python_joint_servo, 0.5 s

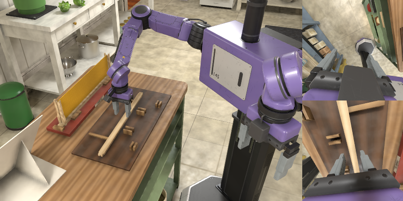R joints 108 63 57 114 66 85 -15, 452 -277 69, 0 0 -100, 63 -78 0, 46. L joints 157 68 53 95 51 152 141, 423 407 403, 0 0 -100, 0 -100 0, 94. Torso joints 815. Base. Camera 854 673 899, -40 -69 -60, -86 51 -2
right.servo_j([1.890, 1.108, 0.994, 1.995, 1.154, 1.486, -0.270])
right.gripper.move(0.046)
left.servo_j([2.735, 1.187, 0.923, 1.655, 0.897, 2.646, 2.463])
left.gripper.move(0.094)
torso.move(0.815)
base.move(0.000, 0.000, 0.000)

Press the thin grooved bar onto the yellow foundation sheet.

right.servo_j([1.858, 1.102, 0.986, 1.988, 1.146, 1.442, -0.247])
